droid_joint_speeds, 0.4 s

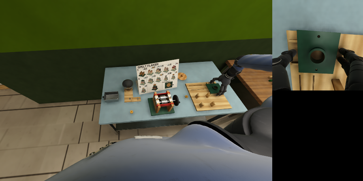R joints 78 76 -121 63 -50 15 -89, 536 -946 21, -1 0 -100, -99 12 1, 134, tips 0 -79 177, 15 77 178, -15 78 179. Torso joints 925. Base. Camera 124 -27 893, 53 -10 -84, -20 -98 -1

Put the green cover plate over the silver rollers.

[0.00, 0.00, 0.00, 0.00, 0.00, 0.00, 0.00, 0.15, 0.000, 0.014, 0.000, 0.000, -0.011, 0.000, 0.000, -0.011, 0.000, 0.000, 0.000, 0.000, 0.000]
